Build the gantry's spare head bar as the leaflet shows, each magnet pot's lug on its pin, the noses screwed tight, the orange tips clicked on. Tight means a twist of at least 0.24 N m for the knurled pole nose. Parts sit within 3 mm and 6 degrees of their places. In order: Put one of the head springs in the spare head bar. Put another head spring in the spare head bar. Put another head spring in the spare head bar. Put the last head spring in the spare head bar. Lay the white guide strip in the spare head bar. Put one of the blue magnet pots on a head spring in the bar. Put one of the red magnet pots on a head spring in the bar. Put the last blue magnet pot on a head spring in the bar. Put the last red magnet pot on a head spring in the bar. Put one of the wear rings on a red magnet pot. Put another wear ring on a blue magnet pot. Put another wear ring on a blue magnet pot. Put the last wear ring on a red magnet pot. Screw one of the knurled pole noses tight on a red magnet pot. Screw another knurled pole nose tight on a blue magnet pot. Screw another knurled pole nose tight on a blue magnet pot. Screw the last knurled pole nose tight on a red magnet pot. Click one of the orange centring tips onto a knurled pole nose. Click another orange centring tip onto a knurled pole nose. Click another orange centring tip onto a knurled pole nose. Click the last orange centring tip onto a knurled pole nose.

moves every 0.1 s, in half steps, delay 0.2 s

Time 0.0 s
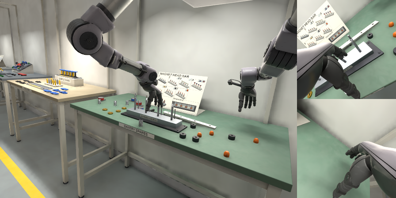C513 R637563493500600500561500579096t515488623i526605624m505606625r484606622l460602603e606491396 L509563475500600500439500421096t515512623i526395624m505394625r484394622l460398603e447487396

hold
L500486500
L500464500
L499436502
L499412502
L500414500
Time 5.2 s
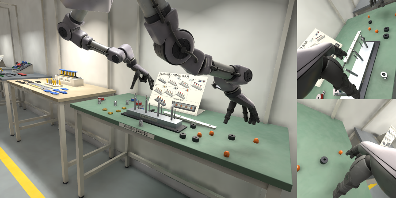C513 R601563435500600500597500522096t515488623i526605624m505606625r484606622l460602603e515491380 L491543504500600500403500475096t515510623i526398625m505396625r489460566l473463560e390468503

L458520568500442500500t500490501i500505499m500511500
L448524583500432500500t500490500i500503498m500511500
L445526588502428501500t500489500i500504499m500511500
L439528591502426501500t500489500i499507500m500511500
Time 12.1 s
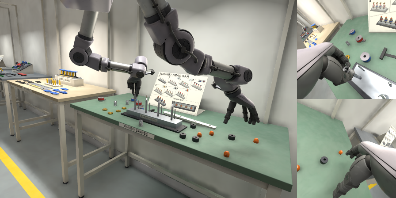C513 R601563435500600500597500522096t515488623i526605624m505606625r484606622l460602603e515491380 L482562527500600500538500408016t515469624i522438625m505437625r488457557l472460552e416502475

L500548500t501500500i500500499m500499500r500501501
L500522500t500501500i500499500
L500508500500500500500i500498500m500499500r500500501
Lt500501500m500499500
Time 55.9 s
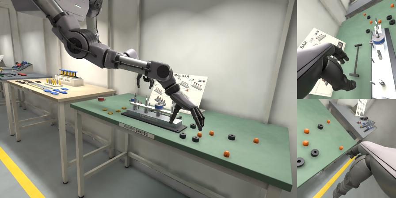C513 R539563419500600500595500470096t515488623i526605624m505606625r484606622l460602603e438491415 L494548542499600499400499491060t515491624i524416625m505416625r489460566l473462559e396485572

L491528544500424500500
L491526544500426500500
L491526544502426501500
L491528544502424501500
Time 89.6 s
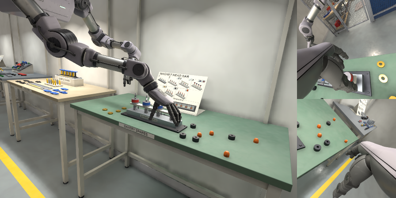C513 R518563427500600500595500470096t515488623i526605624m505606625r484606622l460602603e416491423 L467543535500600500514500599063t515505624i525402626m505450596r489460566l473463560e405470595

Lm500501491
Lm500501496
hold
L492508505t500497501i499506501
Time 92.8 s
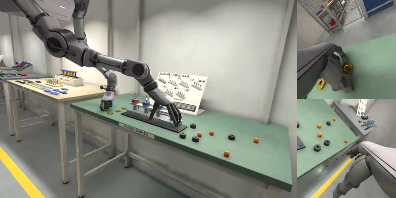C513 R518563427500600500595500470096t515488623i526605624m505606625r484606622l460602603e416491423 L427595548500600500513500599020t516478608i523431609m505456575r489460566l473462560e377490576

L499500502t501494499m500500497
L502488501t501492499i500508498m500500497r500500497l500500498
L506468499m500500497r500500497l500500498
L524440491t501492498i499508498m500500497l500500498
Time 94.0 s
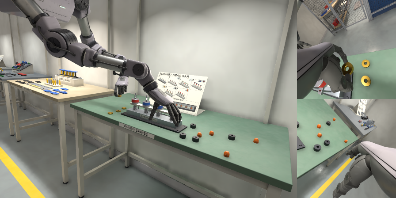C513 R518563427500600500595500470096t515488623i526605624m505606625r484606622l460602603e416491423 L458562536500600500513500599017t514477609i523433609m505456564r488458557l473461552e394484584

L604450458
L586474464
L552506476
L520522491
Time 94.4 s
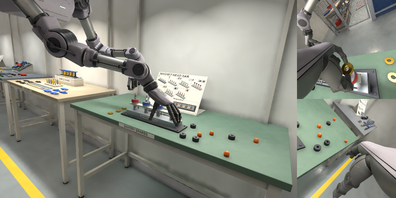C513 R518563427500600500595500470096t515488623i526605624m505606625r484606622l460602603e416491423 L479551528500600500513500599018t514477609i523433609m505455563r488457556l472460551e409493573

L506516499
hold
Lt503491497
hold
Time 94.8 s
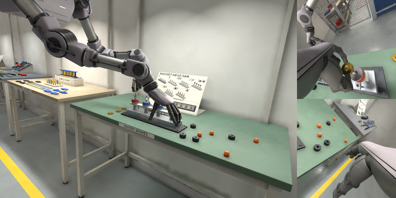C513 R518563427500600500595500470096t515488623i526605624m505606625r484606622l460602603e416491423 L482554527500600500513500599018t514477609i523433609m505455563r488457556l472460551e411496568

L498504499
L497510498
L496524500
L497540501
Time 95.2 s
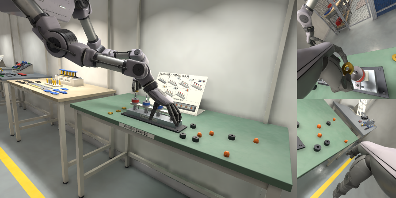C513 R518563427500600500595500470096t515488623i526605624m505606625r484606622l460602603e416491423 L482555526500600500513500599018t515477609i523432610m505455563r488457556l472460551e410496568

L500548500t501496499i499505499
L499548497t499500500i500501500
L500534500t500501500i500499500
L500516500
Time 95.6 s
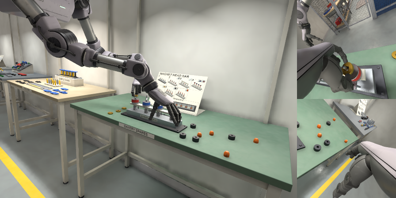C513 R518563427500600500595500470096t515488623i526605624m505606625r484606622l460602603e416491423 L481564526500600500513500599018t515477609i523433610m505455563r488457556l472460551e410499563

Lt500502500i500499499
Lt500502500i500499499
Lt500506502i500495500m500500501
Lt501505500i501494500m500501505r500502505l500501504
L500486500t500503500i500496500m500500506r500501505
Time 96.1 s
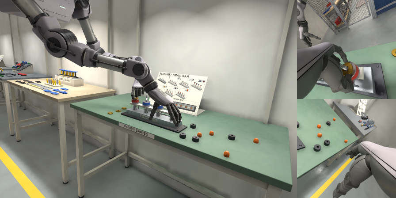C513 R518563427500600500595500470096t515488623i526605624m505606625r484606622l460602603e416491423 L481566526500600500513500599021t515479608i523430609m505455563r488457556l472460551e410500561

L499464502t500501499m500500506r500501505l500501505
L500428504t500499499m500500506r500501505l500501504
L498398511500494500500t500499500m500501505r500501505l500501504
L483418532500490500500t500501500i500498500
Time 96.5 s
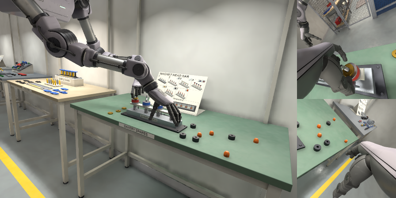C513 R518563427500600500595500470096t515488623i526605624m505606625r484606622l460602603e416491423 L481561526500600500513500599027t515483608i523425609m505456570r488459561l473462556e410497566

L460472565499488502500
L447536582499486502500
L447576585499484502500
L450600580500484500500
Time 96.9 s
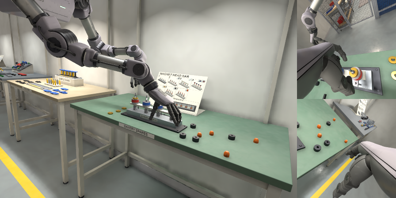C513 R518563427500600500595500470096t515488623i526605624m505606625r484606622l460602603e416491423 L476549535500600501506499600028t515483608i524424609m505457574r489460566l473462559e405482586

L453604576498484499500
L453602576500486500500
L456594571500486500500
L466574554501488498500
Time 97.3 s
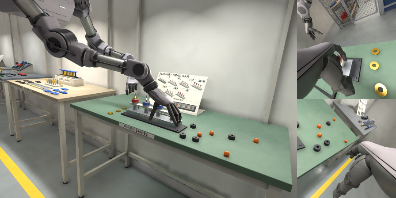C513 R518563427500600500595500470096t515488623i526605624m505606625r484606622l460602603e416491423 L466569551500600500494500600029t515484608i524423609m505457574r489460566l473462559e398481587

L476552539
L487526520502496501500
L496510507502498501500
L499502502
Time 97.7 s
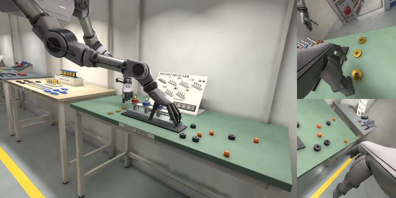C513 R518563427500600500595500470096t515488623i526605624m505606625r484606622l460602603e416491423 L459583562500600500488500599029t515484608i524423609m505457574r489460566l473462559e397484584

hold
hold
L500514500
L501536498
L502548497
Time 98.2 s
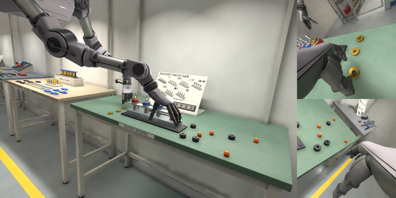C513 R518563427500600500595500470096t515488623i526605624m505606625r484606622l460602603e416491423 L459584562500600500487500599029t515484608i524423609m505457574r489460566l473462559e397485584

L502546497t500498500
L500534500t501494500i500504500
L498526499t500493500i499507500
L500514500t500495500i499510500
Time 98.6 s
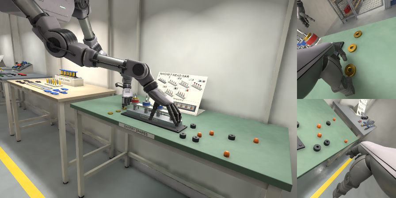C513 R518563427500600500595500470096t515488623i526605624m505606625r484606622l460602603e416491423 L459593562500600500487500599028t515483608i524423609m505457574r489460566l473462559e400492576

L500506500i500505500
Lt500503500i500499500
Lt500499500i500501500m500500499l500500499
Lt501496499i500505498m500500497r500500497l500500497
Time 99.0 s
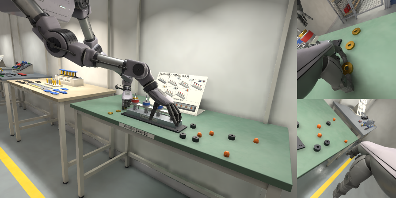C513 R518563427500600500595500470096t515488623i526605624m505606625r484606622l460602603e416491423 L459595562500600500487500599020t515478608i523431609m505457574r489460566l473462559e401493575

Lt501494499i500507498
L499500502m500500497r500500497
L500486500t500492499i499508498m500500497r500500497l500500498
L502466501m500500497l500500498
L503434502m500500497r500500497l500500498
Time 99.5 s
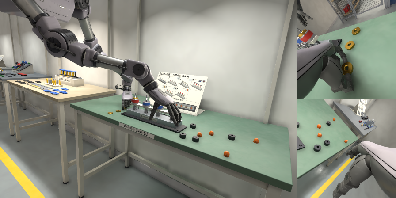C513 R518563427500600500595500470096t515488623i526605624m505606625r484606622l460602603e416491423 L459595562500600500487500599018t516477608i523432609m505456570r489460562l473462556e400492575

L506402499t501491498i499508497m500500497r500499497l500499498
L508380491
L514370481m500500497r500499497l500499498
L526376466
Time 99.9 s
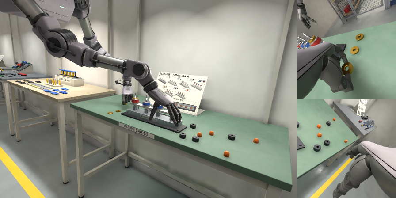C513 R518563427500600500595500470096t515488623i526605624m505606625r484606622l460602603e416491423 L460579562500600501487499599017t514477608i523432609m505456566r488459559l473462554e396478590

L537384452
L551408433497500501500t502492498m500499498r500499499l500499499
L567432415
L577462402
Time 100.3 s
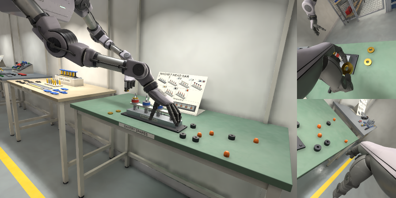C513 R518563427500600500595500470096t515488623i526605624m505606625r484606622l460602603e416491423 L466555554500600501487499599017t514476608i523432610m505456564r488458556l473461552e405459601

L584480399
L588490397
L585494397
L579506403
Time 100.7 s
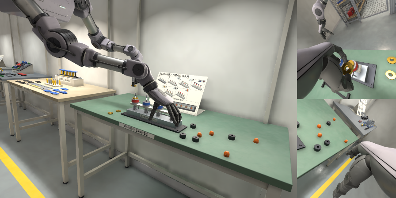C513 R518563427500600500595500470096t515488623i526605624m505606625r484606622l460602603e416491423 L482547535500600500487500599018t515477608i523432609m505455562r488457556l472460552e408487581

L571522412
L551532437
L527536465
L508528491
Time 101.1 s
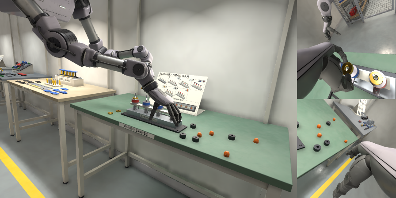C513 R518563427500600500595500470096t515488623i526605624m505606625r484606622l460602603e416491423 L498550516499600499487501599018t515477608i523432609m505455562r488457556l472460552e420501553

L501514498
hold
L500500500
hold
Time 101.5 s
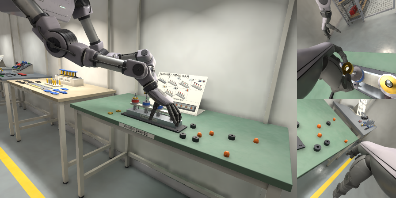C513 R518563427500600500595500470096t515488623i526605624m505606625r484606622l460602603e416491423 L500554513500600500487500599018t515477608i523432609m505455562r488457556l472460552e421502549

L499506502
L500514500
L498528499
L498540499l500499499
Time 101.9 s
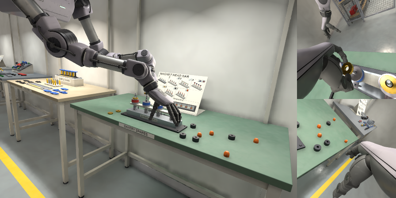C513 R518563427500600500595500470096t515488623i526605624m505606625r484606622l460602603e416491423 L500555513500600500487500599018t515477608i523432609m505455562r488457556l472460552e420503549

L500548500t501496499i500504499
L500546500t500501500i500500501l500501500
L500532500i500499500l500501501
L500514500t500501500
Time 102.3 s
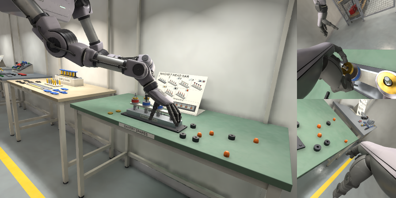C513 R518563427500600500595500470096t515488623i526605624m505606625r484606622l460602603e416491423 L500564513500600500487500599018t515477609i523432610m505455562r488457556l472460551e421503546

Lt500501500i500499499
Lt500502500i500498500
Lt500506502i501495500
Lt500506501
L500484500
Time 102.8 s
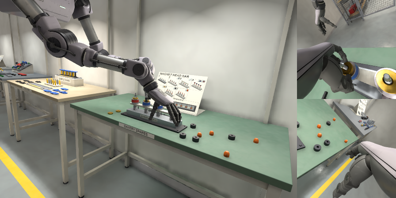C513 R518563427500600500595500470096t515488623i526605624m505606625r484606622l460602603e416491423 L500566513500600500487500599023t515480609i523429610m505455562r488457556l472460552e421504545

L499462502t500501499m500501503r500501502l500501502
L487430499t500498499m500501507r500501505l500501504
L468410494t500500499i500498500m500502507r500501506l500501505
L431428490m500500506r500501506l500501505
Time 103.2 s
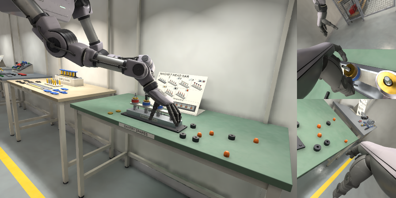C513 R518563427500600500595500470096t515488623i526605624m505606625r484606622l460602603e416491423 L499559513500600500487500599027t515483609i523425610m505456566r488458558l473461554e419503548

L395464484m500500505r500501505
L371508491m500499504r500501504l500501502
L370538504
L381562525l500500501
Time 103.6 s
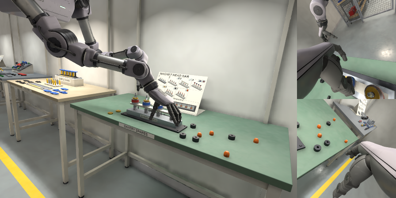C513 R518563427500600500595500470096t515488623i526605624m505606625r484606622l460602603e416491423 L480550510500600500487500599028t515484608i524424610m505457573r489460565l473462559e403503557

L394576538
L401586549t501500500
L410588557
L419586558
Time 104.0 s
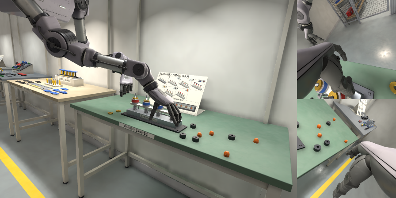C513 R518563427500600500595500470096t515488623i526605624m505606625r484606622l460602603e416491423 L457564517500600500487500599029t515484608i524423610m505456574r489460566l473462559e382498565

L429582555
L447566544
L465544530
L483522516
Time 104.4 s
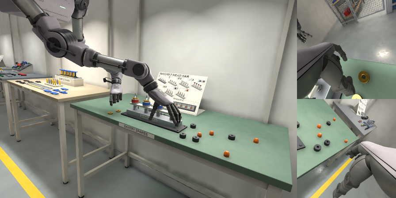C513 R518563427500600500595500470096t515488623i526605624m505606625r484606622l460602603e416491423 L443581528500600500487500599029t516484608i524423610m505456574r489460566l473462559e374494570

L494508506
L500502500
hold
hold
hold
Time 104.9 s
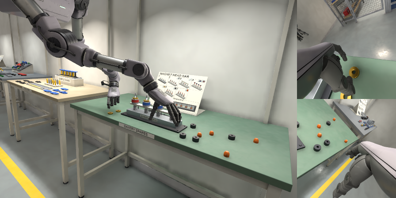C513 R518563427500600500595500470096t515488623i526605624m505606625r484606622l460602603e416491423 L440584530500600500487500599029t516484608i524423610m505456574r489460566l473462559e373493570

L503522499
L501544498
L500550496
L499540497t500496500i500502500
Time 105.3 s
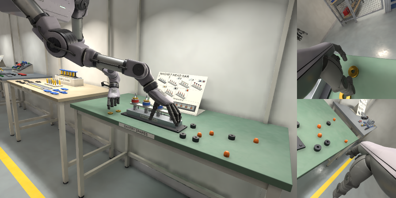C513 R518563427500600500595500470096t515488623i526605624m505606625r484606622l460602603e416491423 L441588530500600500487500599029t516484608i524423610m505456574r489460566l473462559e375495567

L500528500t500493500i500505500
L500520500i499508500
L500510500i500505500
Li500505500
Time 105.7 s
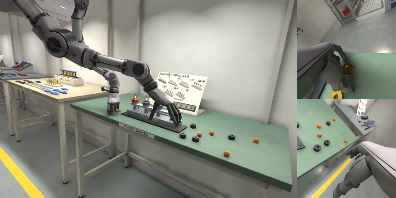C513 R518563427500600500595500470096t515488623i526605624m505606625r484606622l460602603e416491423 L441595529500600500487500599021t516478608i523428610m505456574r489460566l473462559e377498563

L499504502t500501500i500501500
Lt500498499i500504499m500500498r500500498l500500498
Lt500494499i499506498m500500497r500500497
L499502502t500494499i499507498m500500497l500500497
L499496502t500492499i499508498m500500497r500500497
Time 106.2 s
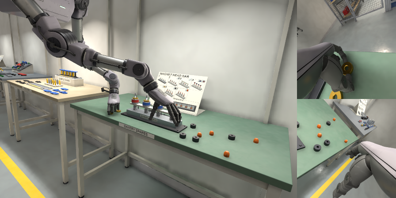C513 R518563427500600500595500470096t515488623i526605624m505606625r484606622l460602603e416491423 L441595529500600500487500599019t516478608i523431609m505456573r489460565l473462558e377499562

L500478500m500500497r500500497l500500498
L502452501t501492498i499508498m500500497l500500498
L504416500t502491497m500500497r500500497l500500498
L510386499
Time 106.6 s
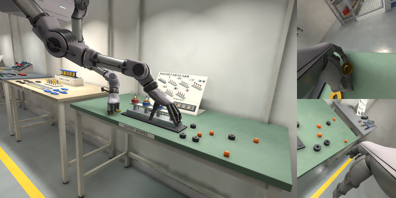C513 R518563427500600500595500470096t515488623i526605624m505606625r484606622l460602603e416491423 L441592529500600500487500599018t514477609i523432609m505456569r489460561l473462556e375497565

L520370494i499509497m500500497r500499497l500499498
L532366487
L552376476m500500497l500499498
L574394468m500499498r500499499l500499498
